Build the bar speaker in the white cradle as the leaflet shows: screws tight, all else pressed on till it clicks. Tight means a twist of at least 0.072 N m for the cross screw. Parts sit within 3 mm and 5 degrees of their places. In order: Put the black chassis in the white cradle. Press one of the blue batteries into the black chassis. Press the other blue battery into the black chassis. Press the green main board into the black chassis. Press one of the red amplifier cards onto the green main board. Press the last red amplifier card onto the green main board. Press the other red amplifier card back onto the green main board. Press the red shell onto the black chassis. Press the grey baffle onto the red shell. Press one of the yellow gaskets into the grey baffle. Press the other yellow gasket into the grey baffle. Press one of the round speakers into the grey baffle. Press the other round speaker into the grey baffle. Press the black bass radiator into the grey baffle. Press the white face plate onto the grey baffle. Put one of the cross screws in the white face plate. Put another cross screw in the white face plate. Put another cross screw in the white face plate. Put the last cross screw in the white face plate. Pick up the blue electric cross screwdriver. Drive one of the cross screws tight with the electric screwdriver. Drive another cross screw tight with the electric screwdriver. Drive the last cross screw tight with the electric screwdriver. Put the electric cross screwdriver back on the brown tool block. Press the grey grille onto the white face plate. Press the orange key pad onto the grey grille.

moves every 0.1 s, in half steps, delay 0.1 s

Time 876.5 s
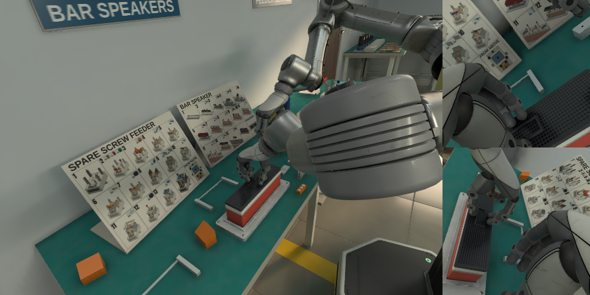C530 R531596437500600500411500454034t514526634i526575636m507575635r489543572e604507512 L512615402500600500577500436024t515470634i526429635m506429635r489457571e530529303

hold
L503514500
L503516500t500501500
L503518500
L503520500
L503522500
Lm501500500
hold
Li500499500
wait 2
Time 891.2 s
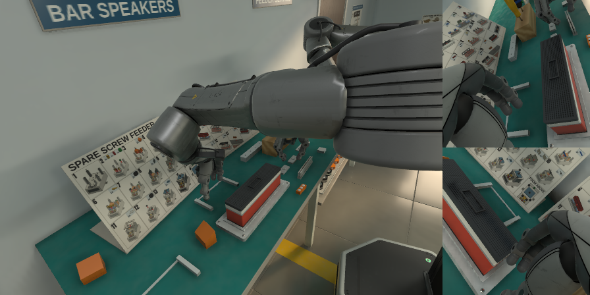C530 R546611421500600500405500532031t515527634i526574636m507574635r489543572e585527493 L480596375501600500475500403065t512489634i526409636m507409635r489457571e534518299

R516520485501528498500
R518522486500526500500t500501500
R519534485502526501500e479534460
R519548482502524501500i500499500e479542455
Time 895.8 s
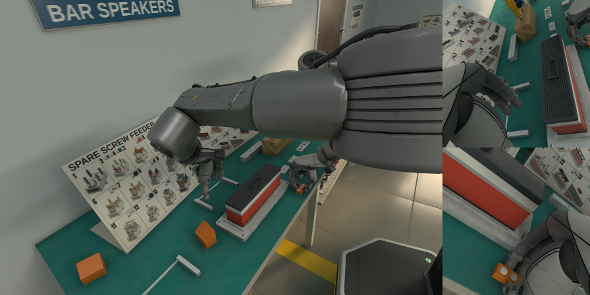C530 R553637413499600502427498568013t516537633i526565635m507566634r489545562e577551475 L480596375501600500475500403065t512489634i526409636m507409635r489457571e534519299

hold
Rt500506498m500497499r500502499
hold
hold
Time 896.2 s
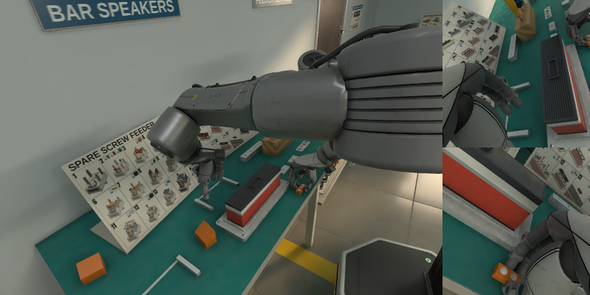C530 R553637413499600502427498568013t516537633i525565635m507566634r489546561e577551475 L480596375501600500475500403065t512489634i526409636m507409635r489457571e534519299

R503496500
R503494500
R503492500
R502490501
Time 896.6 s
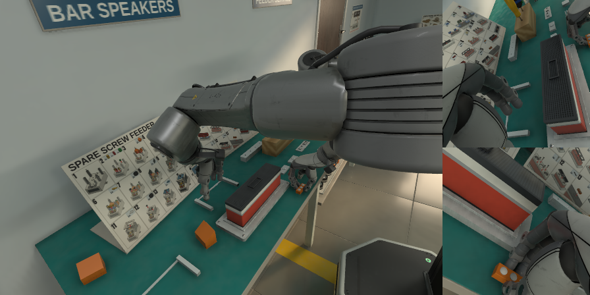C530 R553636413499600502427498568013t516537633i525565635m507566634r489547561e577550475 L480596375501600500475500403065t512489634i526409636m507409635r489457571e534519299

R502490501
R503490500
hold
hold
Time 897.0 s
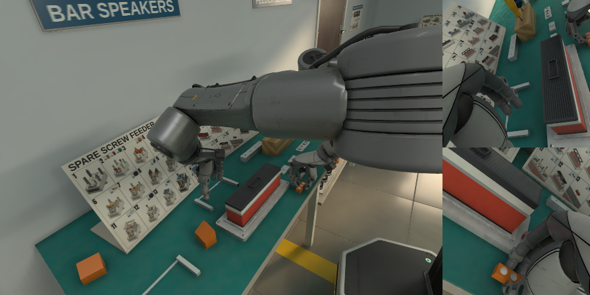C530 R553635413499600502427498568013t516537633i525565635m507566634r489547561e577549475 L480596375501600500475500403065t512489634i526409636m507409635r489457571e534519299

hold
R502494501
R502488501
R502480501
R500474500
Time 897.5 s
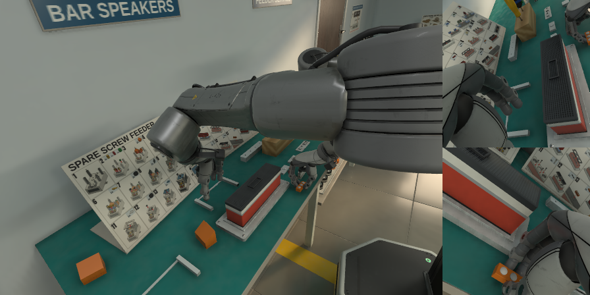C530 R553633413499600502427498568013t516537633i525565635m507566634r489547561e577548476 L480596375501600500475500403065t512489634i526409636m507409635r489457571e534519299

R500468500
R500464500e499472502
R499458502e500466506
R497452500e500466506 Le496502507
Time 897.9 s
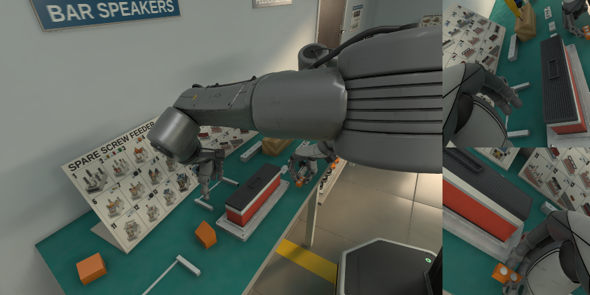C530 R552626413499600501427498568013t516537633i525565635m507566634r489547561e577542477 L480596375501600500475500403065t512489634i526409636m507409635r489457571e534518299

R491448498e500466503
R484448494500498500500
R473452492
R464462490500498500500
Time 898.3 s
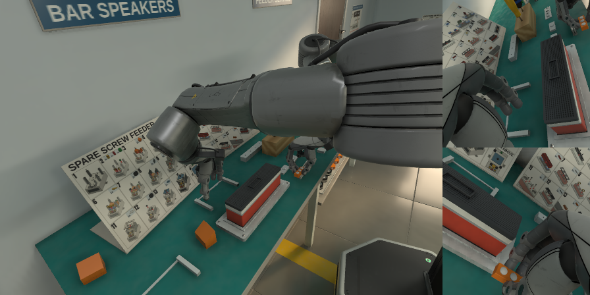C530 R549616412499600501426498568013t516537633i525565635m507566634r489547561e577535477 L480596375501600500475500403065t512489634i526409636m507409635r489457571e534518299

R457468489
R455476487500498500500
R452482488
R451486486500498503500
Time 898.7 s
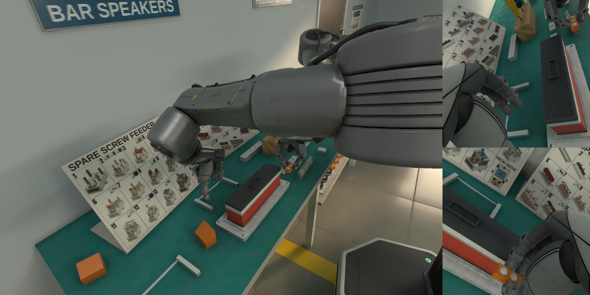C530 R539610410500600502426499567013t516537633i525565635m507566634r489547561e577532474 L480596375501600500475500403065t512489634i526409636m507409635r489457571e534518299

R451490486
R451494486e494498473
R449498485499500502500
R449500485
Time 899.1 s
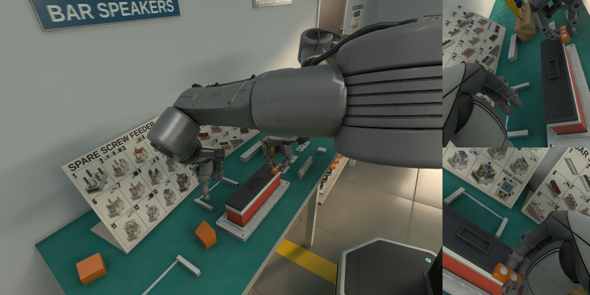C530 R528609406499600502425498566013t516537633i525565635m507566634r489547561e575532468 L481597375501600500475500403065t512489634i526409636m507409635r489457571e534519299

R452500488
R458504487
R462504488
R468502491
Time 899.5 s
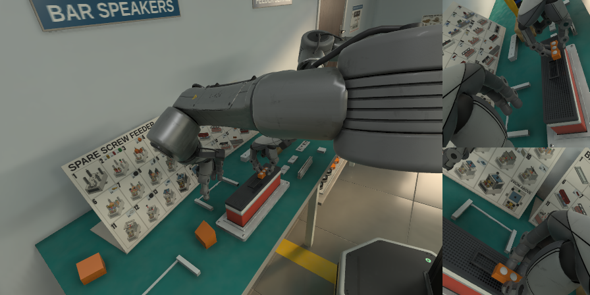C530 R517609403500600502425498566013t516537633i525565635m507566634r489547561e574534462 L480596375501600500475500403065t512489634i526409636m507409635r489457571e534518299

R477504493
R486508495
R493510499
R500510500
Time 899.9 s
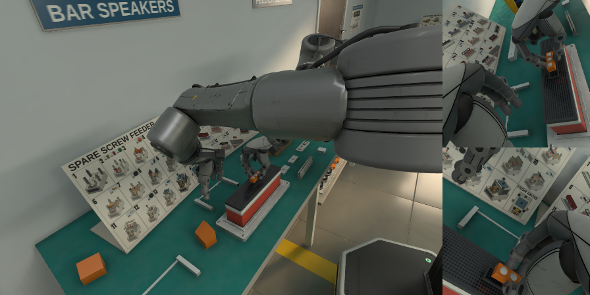C530 R512611401499600502425498566013t516537633i525565635m507566634r489547561e574536459 L480596375501600500475500403065t512489634i526409636m507409635r489457571e534518299

hold
hold
hold
R502500501500500503500
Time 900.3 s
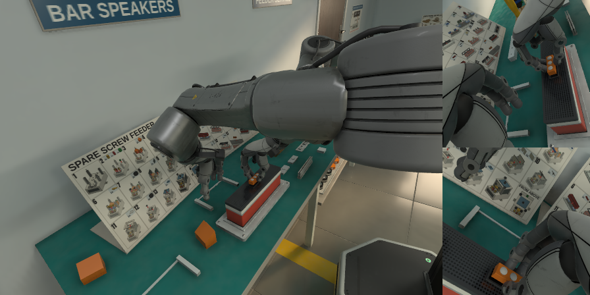C530 R512612401499600502425498566013t516537633i525565635m507566634r489547561e573537459 L480596375501600500475500403065t512489634i526409636m507409635r489457571e534518299

R502502501
R504504501502498501500
R504504501
R503502500e497500495
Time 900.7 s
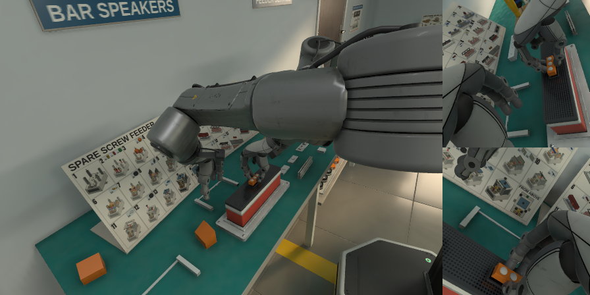C530 R512613401498600502425497566013t516537633i525565635m507566634r489547561e573537459 L480596375501600500475500403065t512489634i526409636m507409635r489457571e534518299

R502502501e500498494
hold
hold
hold
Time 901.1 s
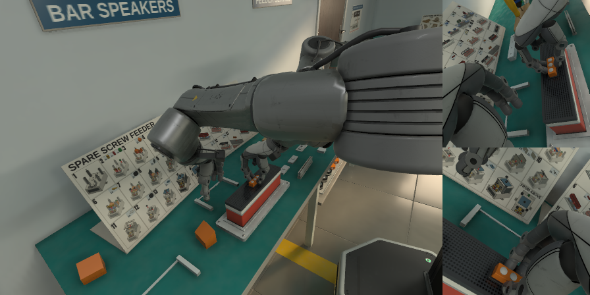C530 R511614401498600502425497566013t516537633i525565635m507566634r489547561e573537459 L480596375501600500475500403065t512489634i526409636m507409635r489457571e534519299

hold
R506498500500502500500
hold
hold
